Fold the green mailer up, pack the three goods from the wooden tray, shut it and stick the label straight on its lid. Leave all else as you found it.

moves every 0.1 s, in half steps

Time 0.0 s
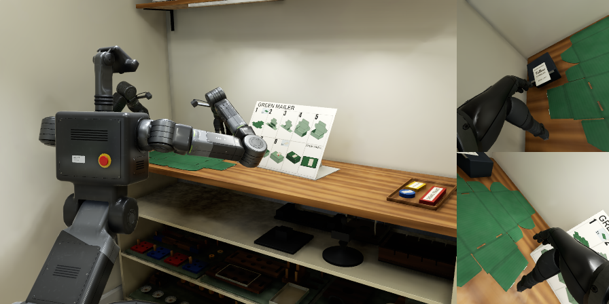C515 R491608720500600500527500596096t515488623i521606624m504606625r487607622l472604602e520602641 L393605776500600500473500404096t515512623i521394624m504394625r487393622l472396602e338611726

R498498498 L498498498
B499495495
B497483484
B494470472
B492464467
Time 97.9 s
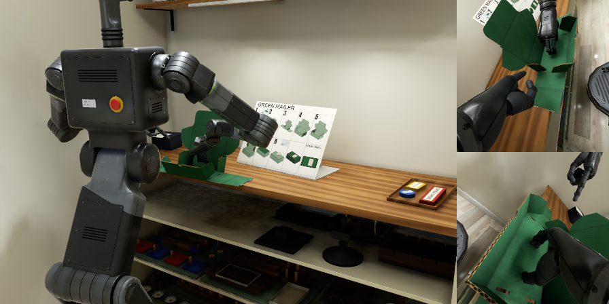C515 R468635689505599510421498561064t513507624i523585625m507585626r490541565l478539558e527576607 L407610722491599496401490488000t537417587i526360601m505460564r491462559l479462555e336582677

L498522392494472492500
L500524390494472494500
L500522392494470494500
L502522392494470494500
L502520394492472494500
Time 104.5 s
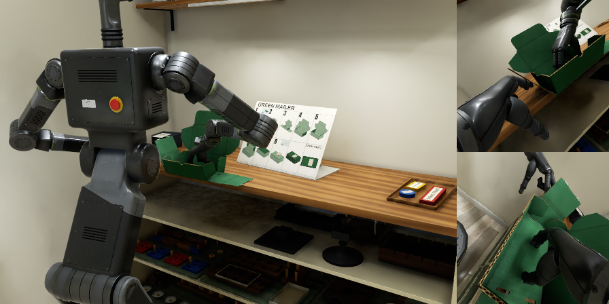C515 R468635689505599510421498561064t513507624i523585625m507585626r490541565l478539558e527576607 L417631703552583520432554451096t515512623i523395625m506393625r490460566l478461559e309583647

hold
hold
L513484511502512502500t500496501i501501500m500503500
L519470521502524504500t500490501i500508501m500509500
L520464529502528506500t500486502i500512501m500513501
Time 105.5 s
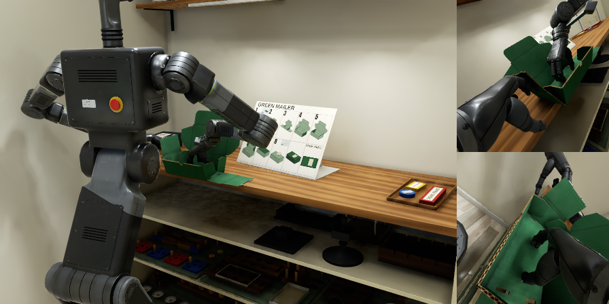C515 R468635689505599510421498561064t513507624i523585625m507585626r490541565l478539558e527576607 L422621709551586507418551473068t515496625i523414626m506412625r490460566l478461559e312556681

L513478511504530504500t500493501i500507500m500506500r500500499l501500499e538422564
L516478507506534504500t501478499i500512499m500513498r500500497l501500497e545428558
L518478505506538504500t502466496i499516498m500518497e553428555
L518476505506540504500t501474495i499509499m500511498r500500497l501500497e557436549
L520478505506540504500t499514500i501487501m500490502r500500502l500500502e556444541
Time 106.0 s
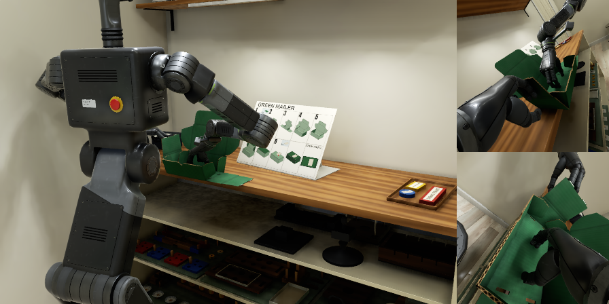C515 R468635689505599510421498561064t513506624i523585625m507585626r490541565l478539558e527576607 L425616710550587497413550501021t517467622i522432624m506430623r490460563l479461556e324538695

L522482503506540502500i502480501r500500502l500500502
L526486501508540500500i502480500
L528490498506540498500i501488499r500500502l500500502
L532492496506540496500e555504519
L540500490504536496500r500500501e555518515
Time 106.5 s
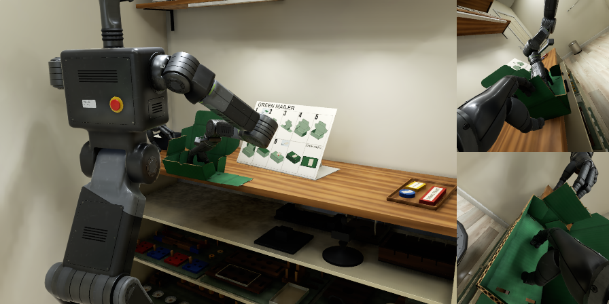C515 R468635689505599510421498561064t513507624i523585625m507585626r490541565l478539558e527576607 L431612710548587485420550534062t515490624i524410625m506416625r490460566l478461559e338533702

L547510481504532496500i501498500e561526515
L549520477502524496500i501500501e559526511
L545528478502514496500i501501501e550526507
L537530480502506500500i500502501e538524504
L529532482502502504500
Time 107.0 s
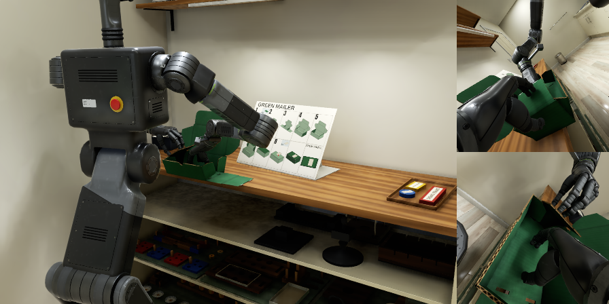C515 R468635689505599510421498561064t514506624i523585625m507585626r490541565l478539558e527576607 L441616705547585478429552548062t515491624i525412626m506416625r490460566l478461560e351539705

L521524487509500514500i500502500
L517516489517500525500i500502499
L516510493524500533500i499503499m501499500
L514510493522500533500e540446508
L508512498515498523500
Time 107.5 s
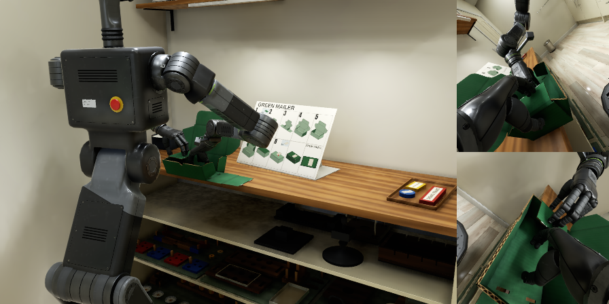C515 R468635689505599510421498561063t513507623i523586625m507584626r490541565l478539558e527576607 L445621702529595490422530554060t515491624i524415625m506416624r490460566l478461560e359531706

Lm500499501
L500506502502500504500
Li500501501
hold
Lt500497500i501503500m500501501
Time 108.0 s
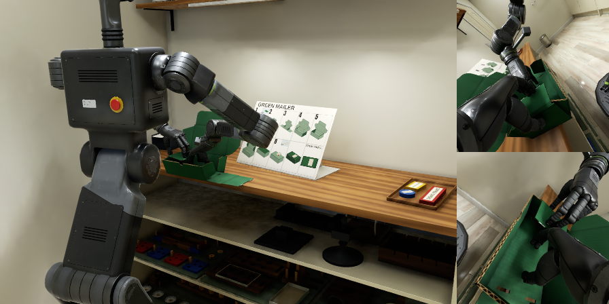C515 R468635689505599509421498561062t513508623i523587625m506583626r490541565l478539558e527576607 L445621702525597493420525555061t515491624i523416625m506416625r490460566l478461560e361529706

L498508504504500508500t500491500i500508500m500508500
L496510506511500515500t500499500i500512500m500512500
L494508506513500519500t500499500i500508500m500509500e528468502
L494508508513500521500t501488499i500503499m500502499r500500499l501500499e530466498
L494508508513500521500t501489500i500499500m500498499r500500497l501500497e536470498
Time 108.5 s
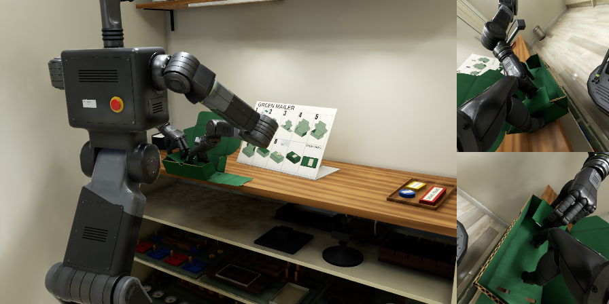C515 R468635689505599510421498561063t513507624i523586625m507585626r490541565l478539558e527576607 L444623703516599500418513556051t515489624i524424626m507424626r490460566l478461560e366523707

L494510508513500519500t500494500i500498500m500498499e538468496
L494508506509500514500r500499498e526478497
Lt500494499i499506499m500506499r500499499e514496499
L496510506t500493499r500499499l500499499
Lt500493499i500508500m500507500
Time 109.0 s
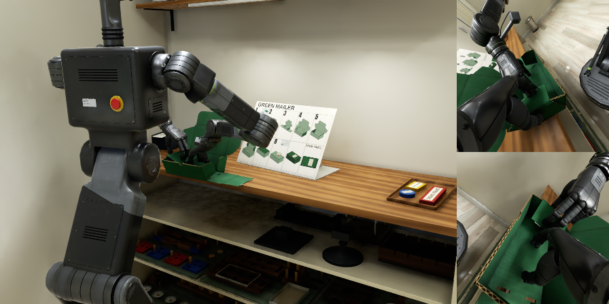C515 R468635689505599510421498561063t513508624i523587625m507585626r490541565l478539558e527576607 L443623703506600506418501557047t515481624i524419625m507420625r490459563l479461557e370519706

Lt500491499i500508500m500507500r500500499
R506522494 Lt501490499i499509500m499508500r500500499l500500499
R508484494 Lt501489498m499509499
R510440493496500498500 Lt501488498i499510499r500500499
R514410493496506502500t501499501i501499500r500500501l500500502 Lt501486497i499511498m500510498r500500499
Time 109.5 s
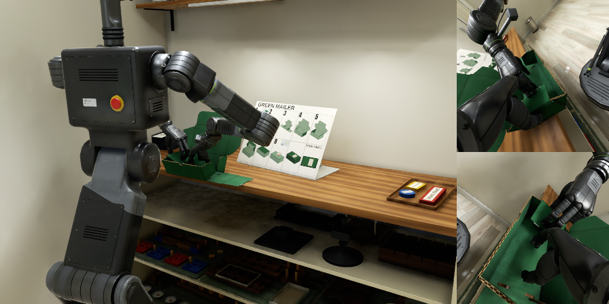C515 R470630688506600508421500561061t514509624i523585626m507585626r490541565l478539558e529574607 L443623703506600506418502557046t515481624i524420626m507420625r490459562l478460555e370519706

R521414483492514506500 L494510506504498502500t501485497
R531432472487526511500 Lt501484497i499512499m500511498r500499499l501500499
R536448466485532515500
R536458464485534517500e534470454 Lt501482496i499513499m499512498r500499498l500499499
R536464462487536517500 Lt501480496i499514498m499512498
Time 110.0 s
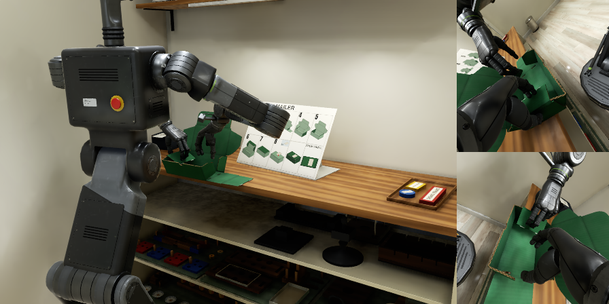C515 R476615682498600499433499574063t515508625i524586626m507585626r490541566l478539560e537566599 L443623704506600506418501557045t516480624i524421626m507421625r490458561l479460555e370519706

R532476466489536519500 Lt501479495m499513497
R530488468491534521500
R530496470491534523500 Lt501477494i499516497m499514497r500500499l501500499
R530498470493534522500 Lt502476494
R530500470493536522500 Lt502475493i498517497m500515497
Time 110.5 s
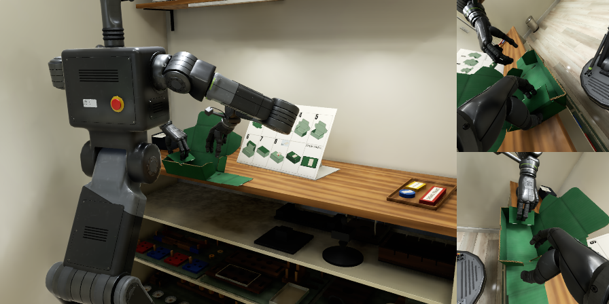C515 R485610673477597494462496592063t515508625i524586626m507585626r490541566l478539560e542560585 L443623704506600506418502557043t516480624i524422625m506422625r490458559l479459553e370519706

R530502470493536522500 Lt502474493l500500499
R530500470493536522500 Lt502473492i498517497r500499499
R530500470495534520500
R530500470495534520500 Lt501479495i499513498m499512498
R529500472493534522500 Lt500486497i499510498m500509498
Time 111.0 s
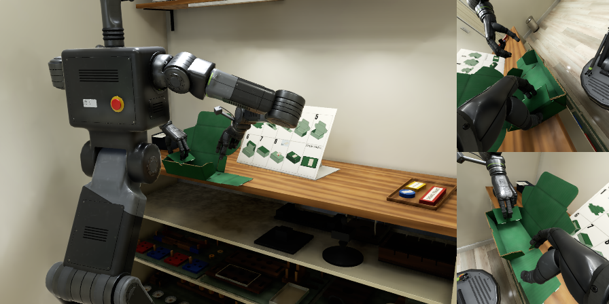C515 R491610666460592499490497599063t515508625i524586626m507585626r490541566l478539560e544552570 L443623704506600506418502557042t516479624i524422625m507423625r490457558l479459552e369519706

R527502479497534524500 Lt500491498i499507499m500506499r500501501l500500501
R525508487501534524500 Lt500496500i499505500m500504500r500501502l500500502
R524512493503532524500 Lt500495499r500501503l501501503
R522516499507532526500 Lt500493499i499506500m500505500
R520518503509532526500 Lt500491498i499507499m500506499
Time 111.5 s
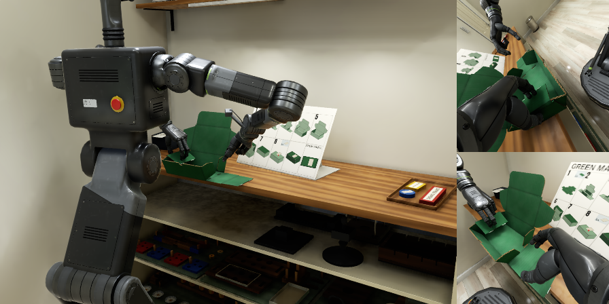C515 R498612662443581513520498598063t515508625i524586626m507585626r490541566l478539560e544546562 L443622704506600507418502557044t516481624i524422625m506423625r490459560l479460555e369519706

R520518503509532526500 Lt500490498i499508499m500507499
R518518503507532526500 Lt500489498
R518518503509532526500 Lt500487498i499509499m500508499
R518518503509532526500
R518516503507530524500 Lt500485498i499510499m500509499l500500499
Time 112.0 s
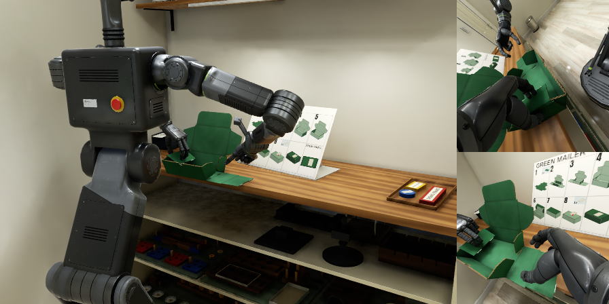C515 R503616663433563539549498587063t515508625i524586626m507585626r490541566l478539560e539554555 L443622704506600506418502557043t516480624i524422625m506423625r490459561l479460555e369519706

R512510503505520514500 Lt501484497i499511499r499500499
R506504502 Lt501483496m500510498l500499499
Lt501481496i499512498m500511498
hold
Lt501479495i499514498m499512497r500500499l500500499
hold
R496498502 Lt501477494i499515498m499513497
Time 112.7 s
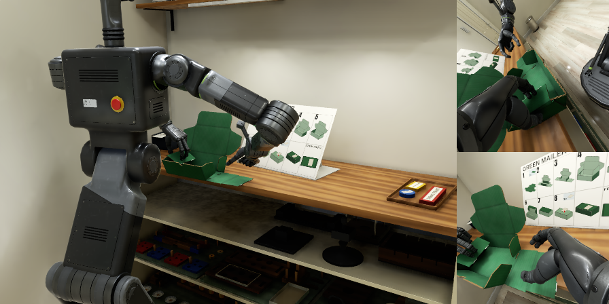C515 R505617664433557547557500582063t515508625i524586626m507585626r490541566l478539560e535559552 L443622704506600507418501557042t516480624i524422625m506424624r490459559l478460554e369519706

R496498504
hold
Lt501483496i499512498m500509498r500499499
Lt500489498i499509499m500507499
Lt500495499i499506499m500504500r500500501l501500501
hold
Rt500499500i500502500m500501500 Lt500494499r500501503l501501502
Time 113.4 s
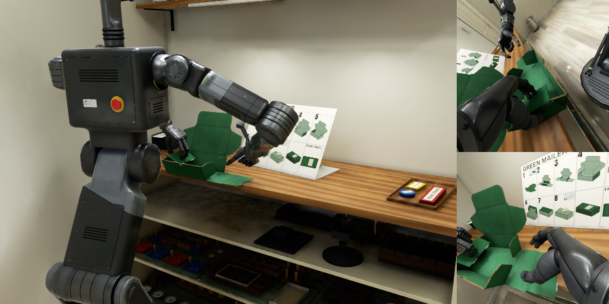C515 R505617664433557546557500582063t515508625i524586626m507585626r490541566l478539560e535559552 L443622704506600507418501557043t516481624i524422625m506424624r490458560l479460554e369519706

Rt500488499i499514497m500508498r499500503l501500501 Lt500492499
Rt500473495i498527492m499522495r498509529l501499514
Rt500463486i498535486m498532490r496542548l497521540 Lt500490499i499508500m500506500
Rt499469484i498530484m498536484r497581536l490560539 Lt500488498i499508499
Rt500481486r499581509l490583509
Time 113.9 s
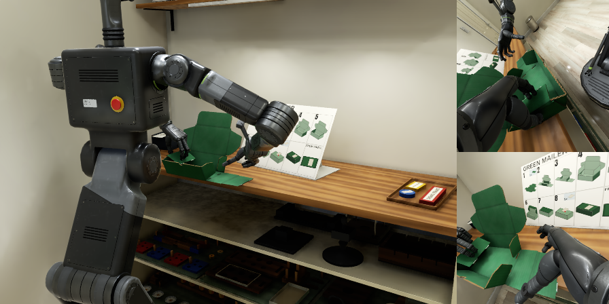C515 R505617664433557546557500583096t514468611i522625610m505623613r486598616l473577606e535559552 L443622704506600507418501557042t516481624i524423626m506424624r490459562l479461556e370519706

Lt500486497i499510498m500507499r500500499l500499499
Rr501518491l499527483
Rl501508491 Lt501484497i499511499m500508499
R492514508500496500500t500500499l500505494 Lt501483497m500509499
R485540519500492500500 Lt501482496i499512498r500499499
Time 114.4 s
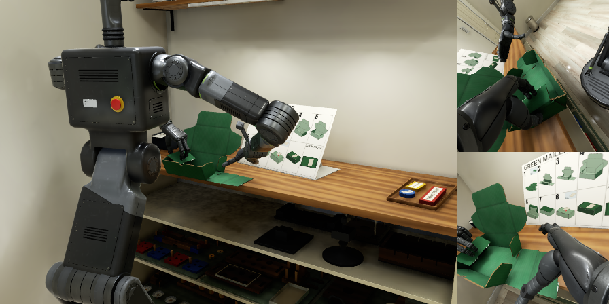C515 R504618664432557546556500583096t515464607i521629607m504630608r487630605l470624585e536559553 L443622704506600507418501557042t516480624i524423626m506424625r490459561l479460555e370519706

R480558529498488498500 Lt501480496m500510498l500500499
R470556538498486498500 Lt501479495i499513498m500511498
R458546542498486498500 Lt500484497i499511499m500509499r500500499
R448530545498488498500 Lt500490498i499508499m500506499
R442518543498490498500 Lt500494499i500506499m500504500r500501501l501500501
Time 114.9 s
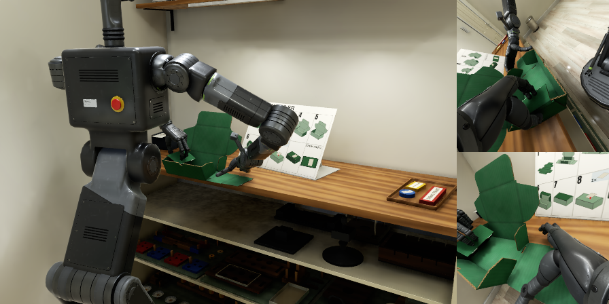C515 R494631674428558537545500589096t515464606i521629607m504630608r487630605l469625583e538565569 L443622704506600507418501557042t516480624i524423626m506424625r490458559l478460554e369519706

R448508537500494498500
R456506532500496500500
R465504526 Lr500500502l500500502
R469502520
R474500505 Lt500491499m500505500
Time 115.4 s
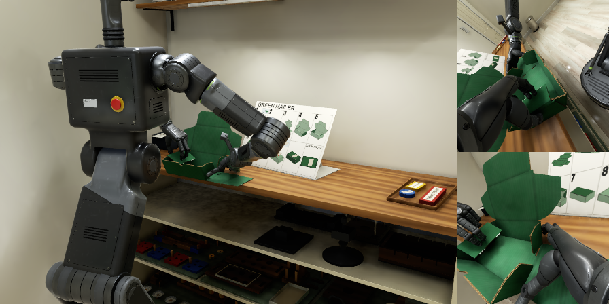C515 R485633680427558535543500590096t515464606i520631606m504630608r487630605l469625583e532575574 L443622704506600507418501557042t516481624i524423625m506424624r490459562l479460556e370519706

R480498493500502498500 Lt500490498i499507499
R479498485500504498500
R477498483500506500500i502497503 Lt500487498i499508500m500506500r500500499l500500499
R475498491502508500500i503496503
R478498501502512500500i504495504
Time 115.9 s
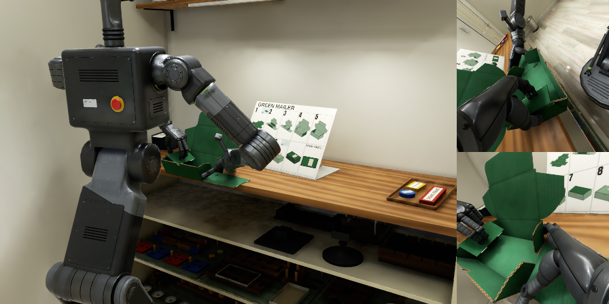C515 R482632678429559539548500588096t515464606i518633604m504630608r487630605l469625583e524582566 L443622704506600507418501557042t514482624i524425626m507425625r490459562l478460556e370519706

R476498507500514500500i505494505 Lt501492499i499504499m499503500
R478500509500514500500i505493506
R482500505500510498500i505493507 Lr500500501l501500501
R488498503i505492507 Lt502490499
Ri505492506 Lt502488499m500503500
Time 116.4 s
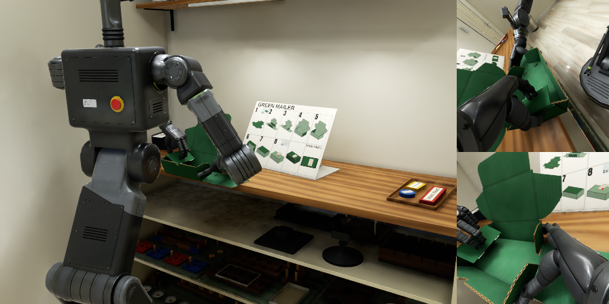C515 R480633679434559547558500582096t515463606i520632605m504630608r487630605l469625583e510592561 L443623704506600507418501557043t513484624i524426625m506426624r490459562l479460556e370519706

Ri505491506 Lt502487498i499504500
Rt501500501i505491506 Lt502485498i499505500m500504500r500500499l500500499
R490498503t501505506i502497503m500495505r500494505l502495506 L498510500500500500500t502487498i499504500m500503500
R490498505t500511509i501499501m500489509r500489509l503491511 L500506500496500496500t502493499i500499500m500499500r500500501l500501501
R492498506t500512509m500488510r500488510l502490511 L500504500494498492500t502500500i500495500m500495501r500501503l500500502
R494498508t501512509m500488509r500488509l501489510 L502500498493498490500t501503500i500493500m500493501l500500503
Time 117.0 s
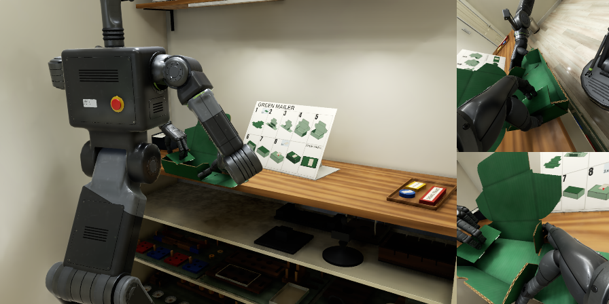C515 R480633679434559546557500582096t513467610i520632605m504621616r488621613l472617592e511592561 L443623704508600505418504557045t514485624i524425625m507425624r490459563l479461557e368520706

R498496508m500495504r500494504l500495505 L502498498493500488500t502503500i500494500m500493501r500500502l500500502
R500496506t503506505i500498502m500499500r499500499l500501499 L502494496491500488500i500497500r500500502
R502498504t503501499i500496502m500498499r499503497l500504497 L502492498491500488500t502497500m500497500
R502498504t502504500i500495503m500496500 L502492496491500488500t502495500l500500501
R502496504t502506502i500495503r500501500 L500492496t502493500i500502500m500501500
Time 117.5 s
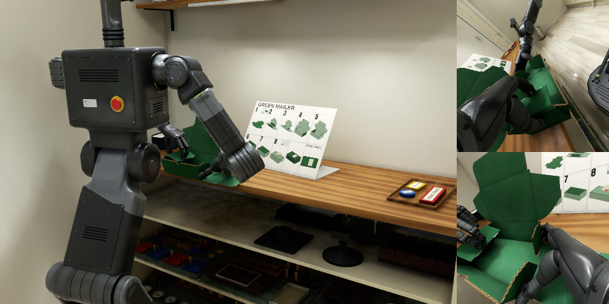C515 R480632681433559545556500583096t513468612i521629608m504618618r487619614l472615594e512591563 L444622704516599500418514556058t514492624i524419625m507418625r490460566l478461559e362526707

R500496502t502508505i500498502 Lt501488500i499504500m500505500r500500498l501500499
Rt503508505i500498502m500497501r500499501l500499501 L500496496498500498500t501484499i499507500m500507499r500500497l501500497
Rm500496501r500498501 Lt502483499
Rt503508504i500497502m500494502r500498501l500497502 Lt502487499i500503500r500500497l501500497
Ri500496503m500492503r500497502l500497502 Lt503491500i500499500m500499501r500500497
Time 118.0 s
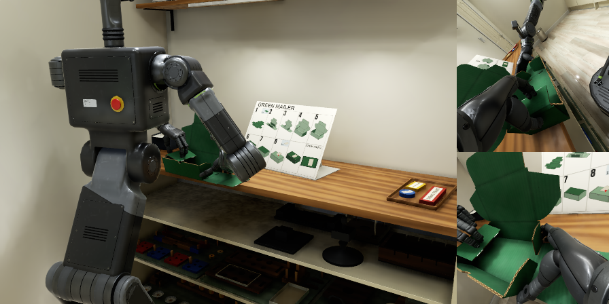C515 R481632680433559545556500583096t512474614i521627609m504618618r487618615l472614595e513590563 L443621704519598498419516556049t513488624i523425625m507424624r490460563l479460556e361526707

Rt503505503m500491503 Lt503494500i500498500m500497501l500500498
Lt503495500i500497500r500500497l500500498
Ri500498501 Lt502496500m500497500r499499499l500499499
Rt504508504i500498502m500491503r500498501l500499502 Lt502496500i501498500l500499500
Lr500499502l500500502
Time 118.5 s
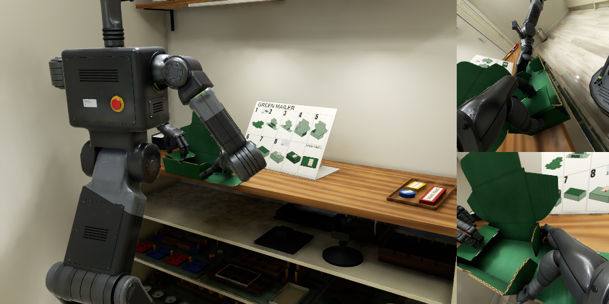C515 R481632681433559545556500583096t512474615i520624611m505616620r488615617l472612596e513590563 L444621704519598498419517556055t513491624i523422625m507421625r490460560l479460554e361527707

Lt502492500
Lt503487500i500502500m500503500r500499500l500500501
Lt503483499i499504500m500504499r500499498l500499498
Rt501504502m500495502 L500498498t503482499i499505500m500505499r500500497
Rt500501500m500499500 L498498500498504498500r500499497
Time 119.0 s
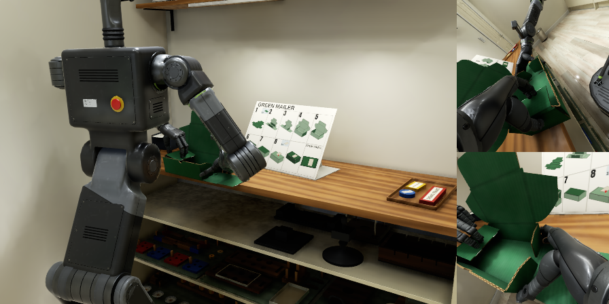C515 R481632681433559545556500583096t513475616i520624612m504616621r488614617l472611597e514590563 L443621704518598498419516556052t513491624i523424625m507424624r490459560l478459554e361527707

Rt500499499i500501499m500501499r500501499l500501499 L496498502498506498500t503487499i500501500m499500500l500499498
R496498500t499497498i500502498m500501498r500502498l500502498 L496498504500506500500t502491500i500499500m500497501r499499498
Rt501496498i500503498m500502499r500503498l500503498 L496498508500506500500t502495500i500498500
Rt501496498i500503497m500502498r500504498l500503497 L495496510500506500500t501498500i500498500m500497501r500500501l501501500
Rt503493494i501505496m500510492r500508494l498509492 L492496508500506498500t501500500i500498500m500498500r500501502l501501502
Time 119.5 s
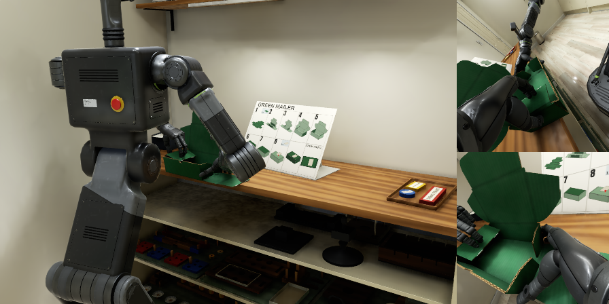C515 R481632681433559545556500583096t512471613i520627610m504619619r488617615l472614595e513591563 L442621706518598497421517560048t515485625i523422625m506422625r490458557l478458552e361527707

Rt503492491i501504496m500512490r500513490l497511488 Lt500497500i500502500m500502500r500501503l501501503
Rt502494494i501502498l498508492 L496498502500500500500m500502500r500501503l500501503
Rt501498498m500504496r500507494l499504495 L498500500t500498500r500501503l500501503
Lr500501503
hold
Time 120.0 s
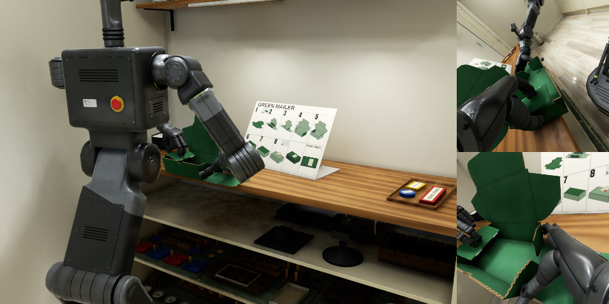C515 R480632681433559546557500582096t515464606i521630606m504630608r488630605l470625584e512591562 L442621707519598496422517560046t515484625i523423625m506423625r490460562l478460557e360528707

Lr500500502l501500501
R500498498 L498498498
R500498496 L498498496l500500501
L496498496t500500499r500500501
L498498496
hold
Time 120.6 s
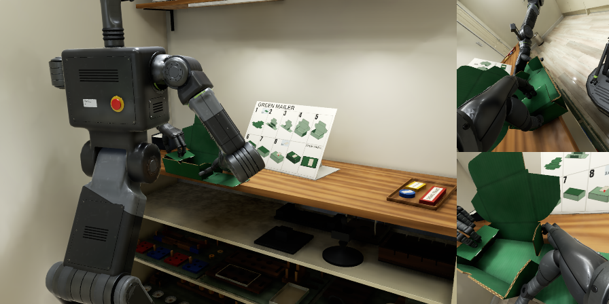C515 R481632680433559546557500582096t515464606i521630606m504630608r488631604l469625583e512591562 L441621706519598496422517560046t515484624i523424625m506423625r490460564l478460558e360527707

Lt500499500
Ll501500501
R498500496
R493502488500502500500
R489502489500504500500
R486500497500506500500i500499501
R482498505502508500500
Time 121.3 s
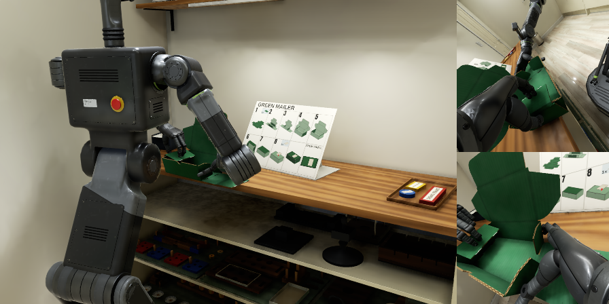C515 R480632679434559547558500581096t515464606i521631606m504630608r488631604l469625583e509592560 L441621706519598496422517560046t515484624i523424625m506423625r490460565l479460559e360527707

R481498511500508500500 L498498500
R482498509500506500500
Rt501500500
hold
R498498502i501498502
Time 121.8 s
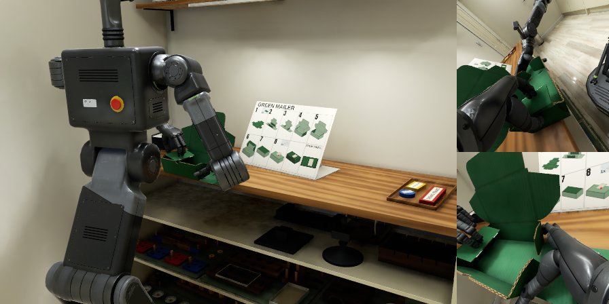C515 R477632681437559550562500578096t514463606i520630606m504630608r488631604l469625583e502596560 L441621706519598496422517560048t515487624i523424625m506423625r490460565l479460559e360527706

hold
Rt502500500
Ri501498501
Rt501505505m500494505r500495505l501496505
R496498498500502500500t501511509m500489509r500489509l502491510
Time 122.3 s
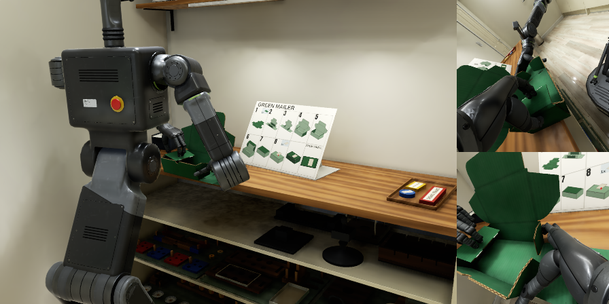C515 R477632681437559550562500578096t515463606i521630607m504630608r488630605l469625583e502596560 L441621706519598496422517560048t515487624i523424625m506423625r490460565l479460559e360527706

Rt501512510i500500501m500488510r500488510l502491510
R496498496500502500500t501512509m500488509r500488509l501490509
Rt501506505i500498501m500500499r500499500l501500500
R494498500500502500500t501501499i500497502m500500498r500503498l500502498
R492498502500504500500t501503500i500496502m500499498
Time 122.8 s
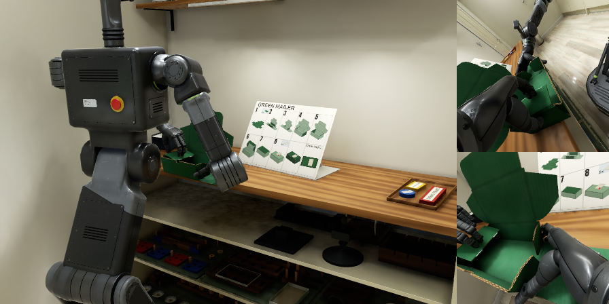C515 R476632680437559551563500578096t514470613i521629608m504622616r488619614l472616593e500597559 L441621706519598497422517560049t514488624i523424625m506423625r490460565l479460559e360527706

R492498502t501504501i500496502m500497500
R490498501t502507504i500495503m500496501r500499500
R490498503500502500500t503507504r500498501
hold
Rt503505503m500496502
